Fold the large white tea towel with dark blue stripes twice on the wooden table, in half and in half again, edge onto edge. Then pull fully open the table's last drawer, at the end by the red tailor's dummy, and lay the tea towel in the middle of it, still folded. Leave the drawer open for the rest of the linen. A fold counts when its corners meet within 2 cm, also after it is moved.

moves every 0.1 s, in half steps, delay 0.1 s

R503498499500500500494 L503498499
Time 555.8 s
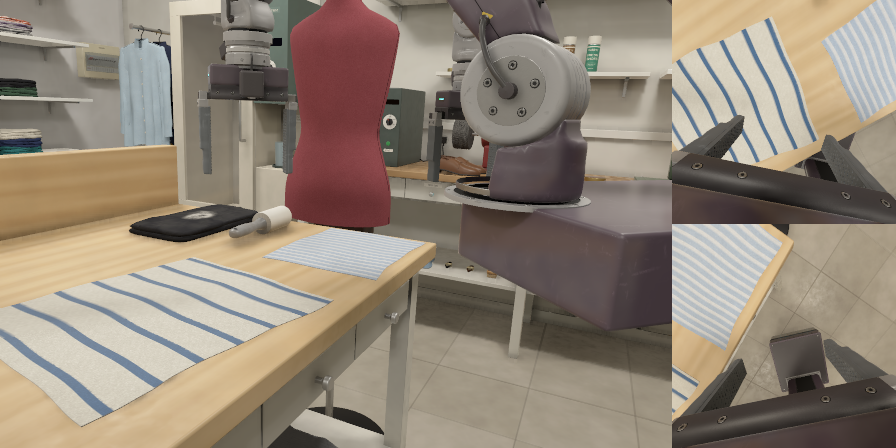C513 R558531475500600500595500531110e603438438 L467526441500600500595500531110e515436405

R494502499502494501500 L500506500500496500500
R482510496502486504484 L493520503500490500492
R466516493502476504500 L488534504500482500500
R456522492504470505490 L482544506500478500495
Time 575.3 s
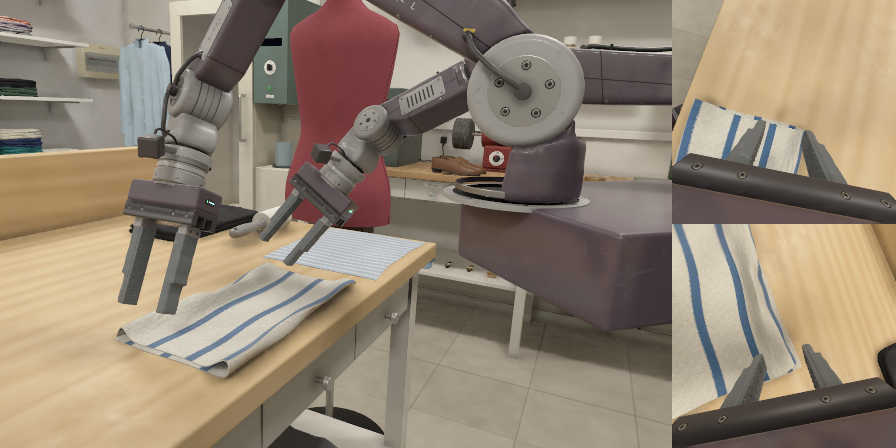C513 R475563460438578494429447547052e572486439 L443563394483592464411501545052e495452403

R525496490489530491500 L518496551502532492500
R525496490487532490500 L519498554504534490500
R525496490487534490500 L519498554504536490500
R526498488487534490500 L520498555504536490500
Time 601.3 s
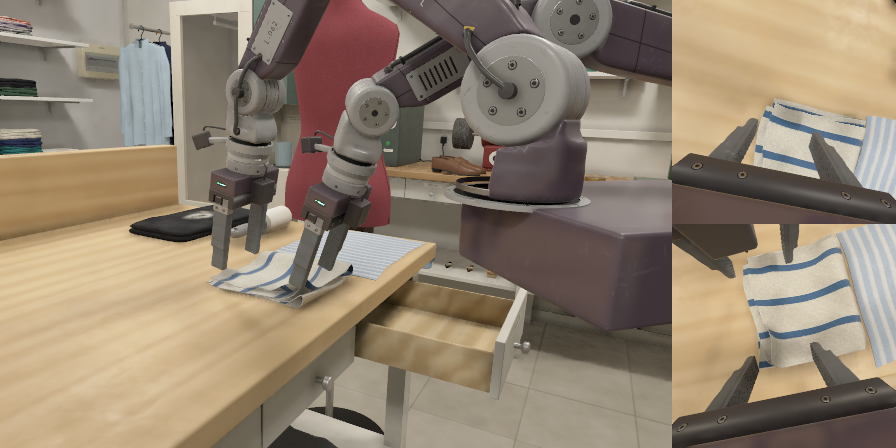C513 R492565433473594521547494588074e568475415 L460564449485598515547494588074e504449414

R493522500 L493526503
R496520502 L498520503
R499516502 L501518503
R502510501
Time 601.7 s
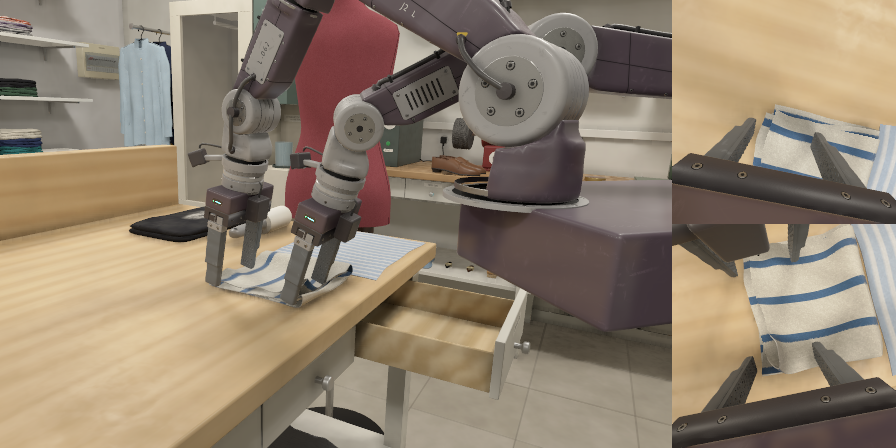C513 R489570433474595519546494589079e567483415 L458570449485598514546495589079e501454416

L500502500
L501498498
hold
hold
hold
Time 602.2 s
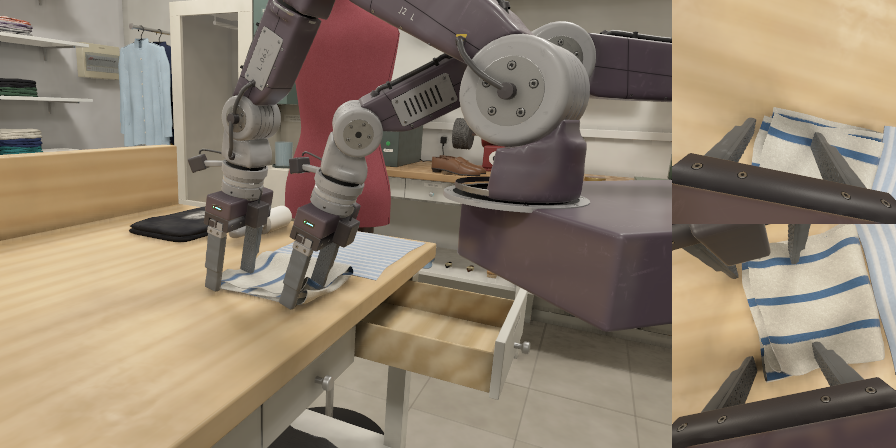C513 R489572433474595520546494589079e566485415 L458572449484598514546495589079e500455417

R502502497 L503500499
R502504497498500499500 L501502498
R504504498 L501502498
R503502499 L501502498
R502502501 L503502499498498499500
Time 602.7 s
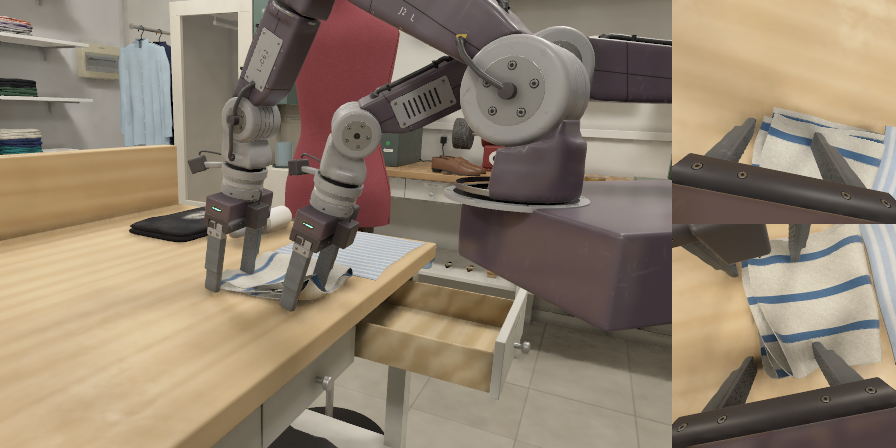C513 R489572433475595519546494589079e566486416 L457573449484598514546495589079e500455417

R502504501500502500488 L502504501498498499489
R502504504 L502504504501500498500
R504504509503500499477 L506502509503500499477
R508504514 L507502511503500499500
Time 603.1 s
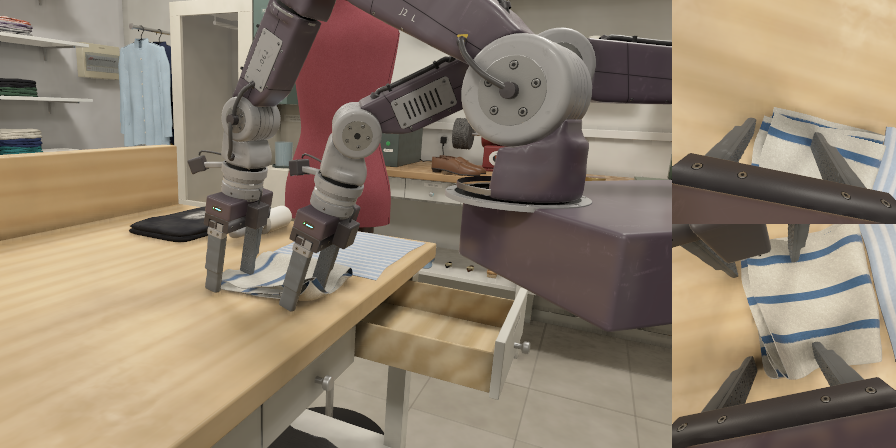C513 R489573433475595519546495589078e566486416 L458573449485598514546495589068e500456417

R510504518503500499490 L508504514503500499490
R512504519504502498490 L508504517503500499500
R510504518505502496490 L508504517503500499490
R509506520507500497490 L508504517504500498490
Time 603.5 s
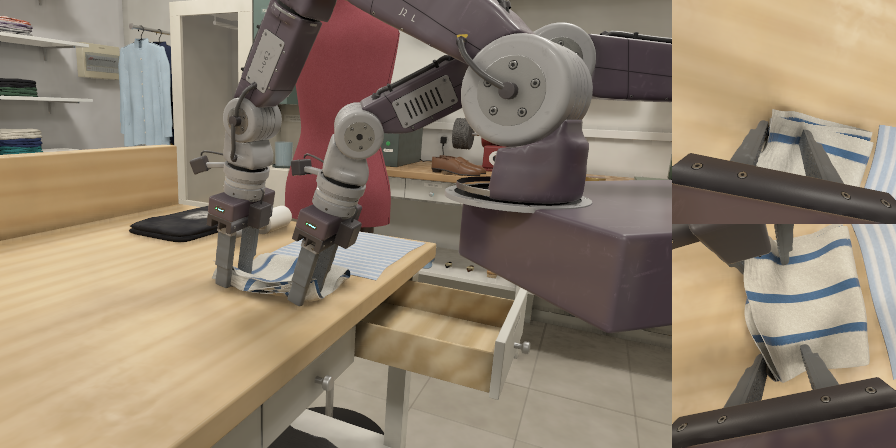C513 R490573435475595520546493589047e566485416 L459573451486598516546492589046e500456418

R509506520507500497490 L508504514505500496490
R511506521508500495490 L508504514507500497490
R511504521508500495490 L508504514507500497490
R512506522507500497490 L508504517504500498490
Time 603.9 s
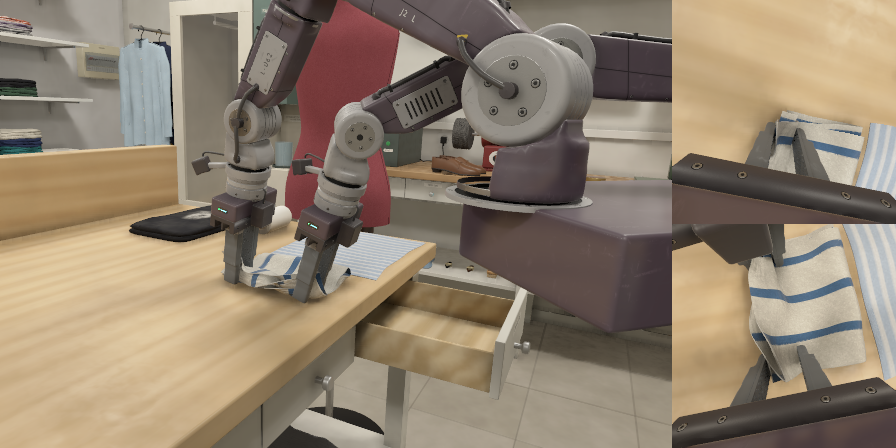C513 R491572437476595522545490589038e566485417 L460573454488597519545488588027e500456418

R511504523506502499490 L511504521501500498490
R511504523504502498490 L510502522
R511504521501500498490 L507502519500500500491
R507504511501500498490 L503502511502500501491
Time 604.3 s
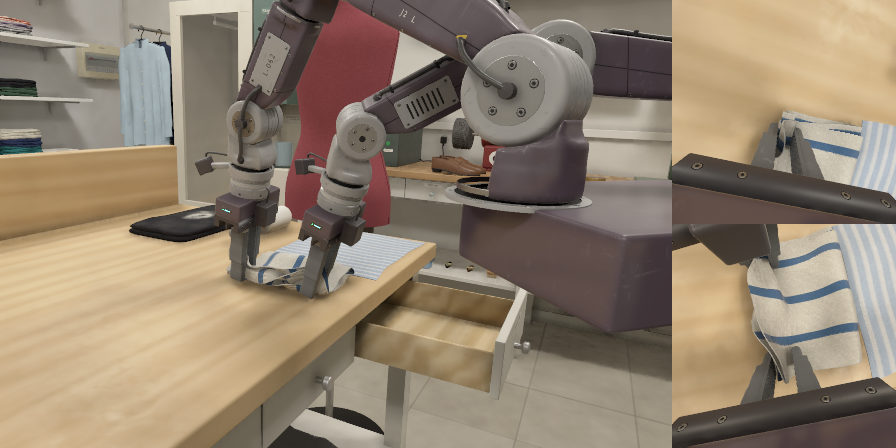C513 R493572441478594525546487588020e567484418 L462573457489597520545487588019e501456419

R504504505501500498490 L501502506502500501491
R504506500501500498494 L499502502500500500492
R504506500500500500495 L501502503500500500492
L501502503500500500492
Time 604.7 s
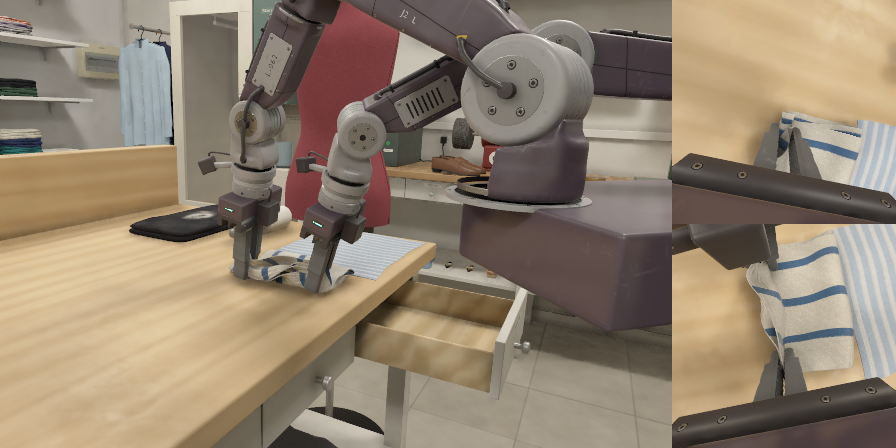C513 R493572442478594526545487588005e567484418 L462573458489597521545486588015e501457419

hold
hold
R506508499499500497490
hold
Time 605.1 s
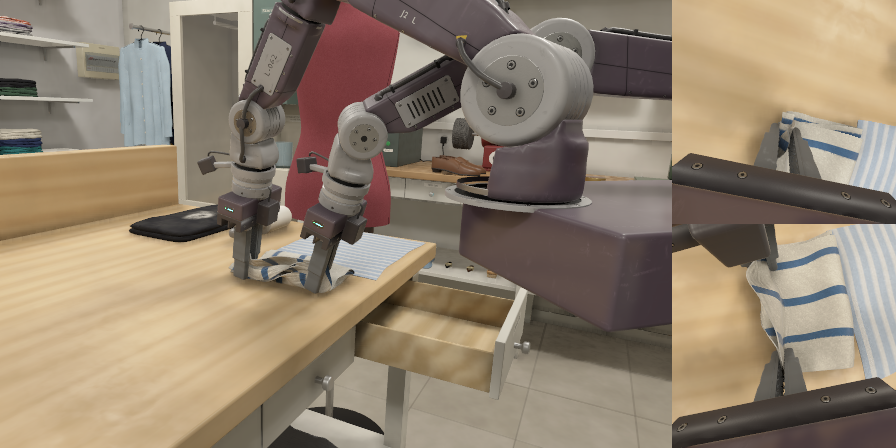C513 R493572442477594526546487588005e567483418 L462573458489597521545487588015e501457419

hold
hold
hold
R507486504492500502500 L505482508494500506500
R510466511482500506500 L506460513488500509500
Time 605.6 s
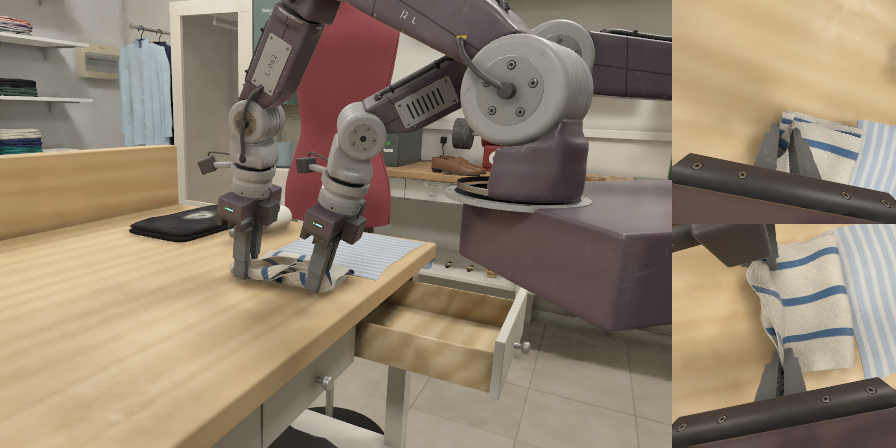C513 R493572442478594526546486588004e567484418 L462573458489597520545487588015e501457419

R510452513480500509500 L509450515485500509495
R510452511483500508500 L509452512485500509495
R507468504 L506470506490500505495
L501488498496500502500
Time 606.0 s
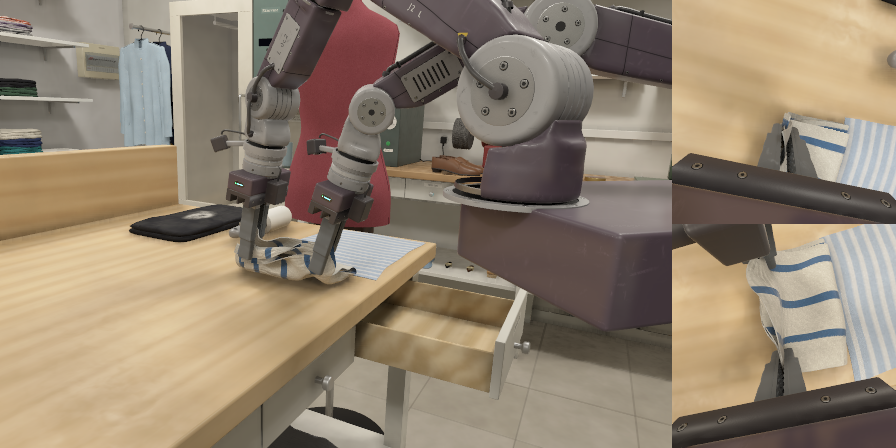C513 R494564445473595515546499589004e570473423 L463564461483598511546498589009e507452421

L499498497
R501500498 L501500498500500500495
L503498499
hold
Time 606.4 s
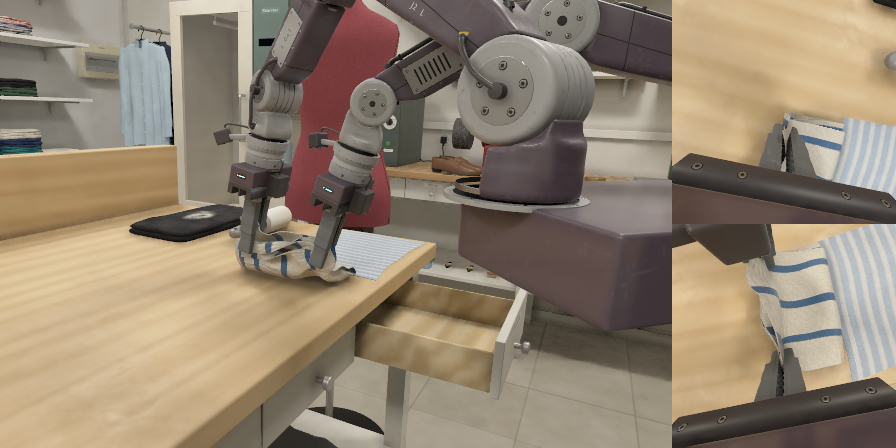C513 R494563445473595514546500589004e570472424 L463563461482598509546500589008e508451422

hold
hold
hold
hold
R507474511498490499500 L503474499502490501500
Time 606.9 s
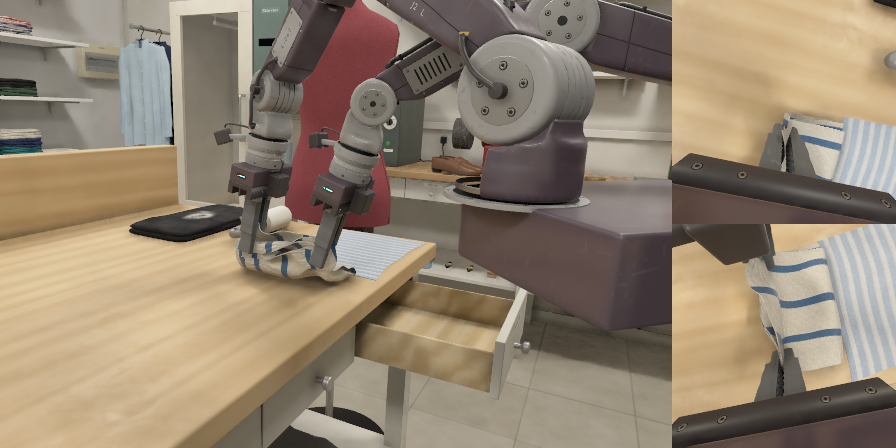C513 R494563445473595514546500589004e570472424 L463563461482598509546500589008e508451422

R515448526498478499500 L506450501502478501500
R522430537498470499500 L512430500500470500500
R526426542498466499500 L514426499500464500500
R526436542498462499500 L518438497500462500500
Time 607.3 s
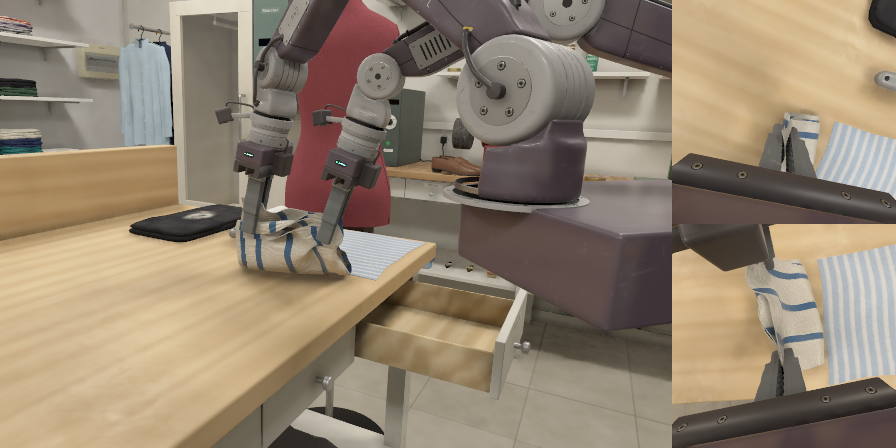C513 R497552451471595509531501595004e574466427 L464552461481598507531499595008e512447420

R525452539499462497500 L519454495500462500500
R525464536501462498500 L525464494498462499500
R527470536500462500500 L528470493498462499500
R532474536499462502500 L534474495500462500500
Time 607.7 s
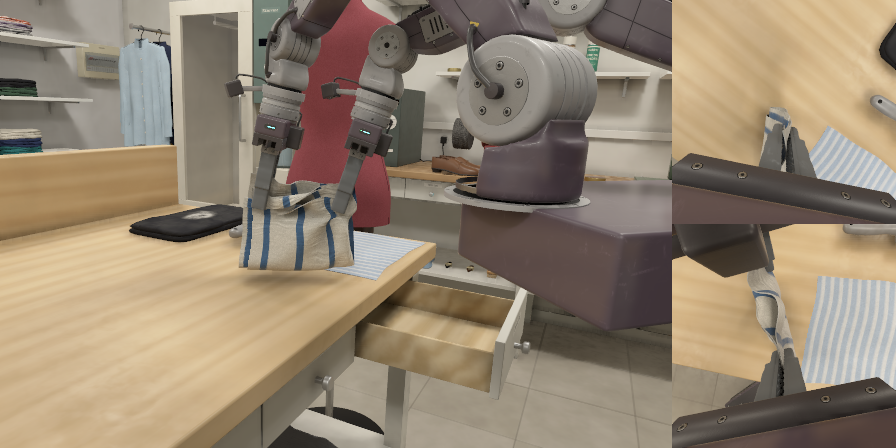C513 R502543459471596500504501600004e578461434 L469543460480598501503500600008e517442418

R535478538500462500500 L540478496500462500500
R539482540502462501500 L546482498500464500500
R542486542502462501500 L552484499500464500500
R546488544500462500500 L560488502501462498500
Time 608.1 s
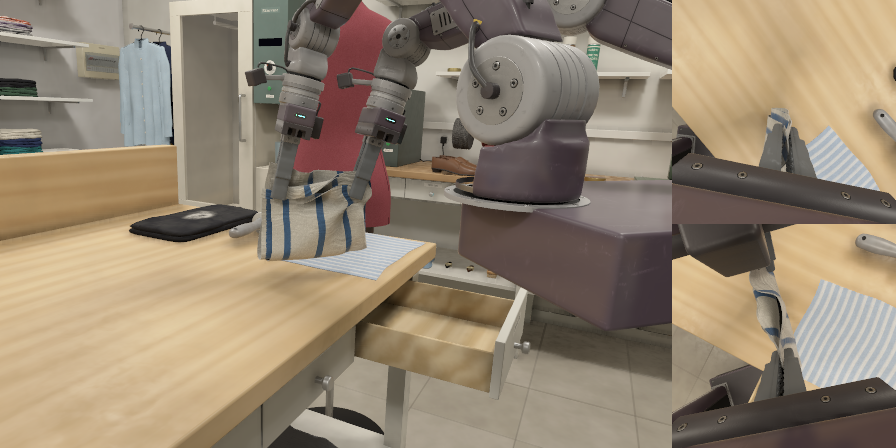C513 R509539468471596492476501597004e583460441 L477539460480598495476500597008e522439418

R548490544500462500500 L566492503501462498500
R551494543500462500500 L570494505500462500500
R555496541500462500500 L572494505500462500500
R556498539500462500500 L575496504501462498500
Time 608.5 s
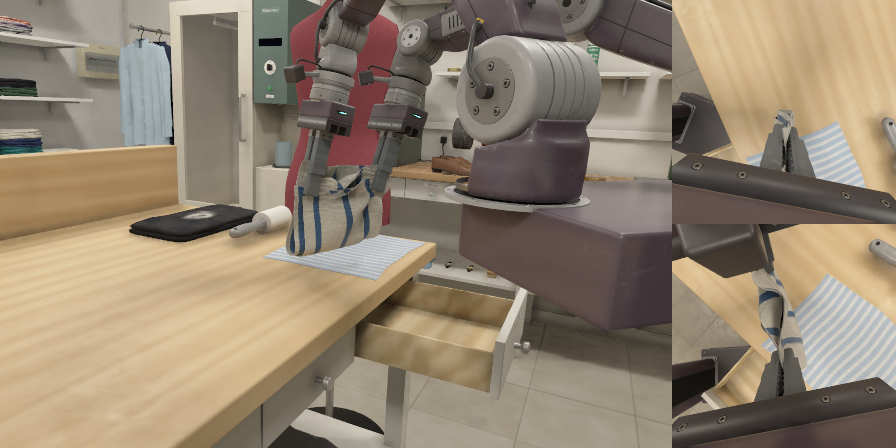C513 R519537477474595484451501587004e586462448 L490537461481598490450499587007e528437418

R555500536502462501500 L578498503501462498500
R560502532503462502500 L586502501502462501500
R567502529504462505500 L598504497505462503500
R570504524506464506500 L606504495506462506500
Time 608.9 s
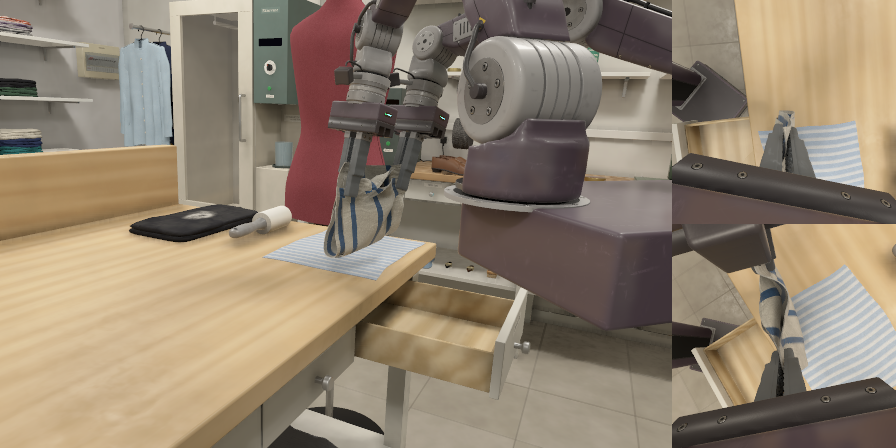C513 R531537485478595479429499570004e591463454 L507537461484598487429498570007e534436419

R570508520506464506500 L606508492504464505500
R561518516506468506500 L591520493505468503500
R548532513504474505500 L573534496505474503500
R528554508503484502500 L544554497502484501500
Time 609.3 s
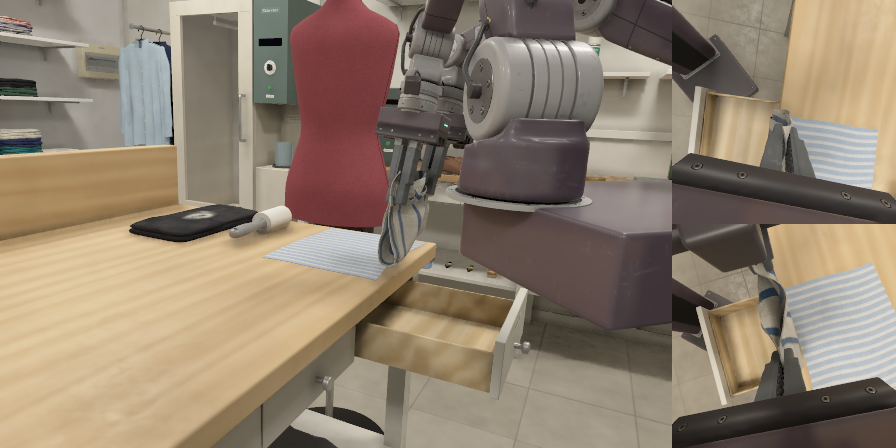C513 R545541489479595477414493551004e598458457 L528541460483598487414492551007e544434419

R512570503 L517570499500496500500
R502578501 L503580499501502498500
R500578500502500501500 L500580500501504498500
R501580498 L500578500
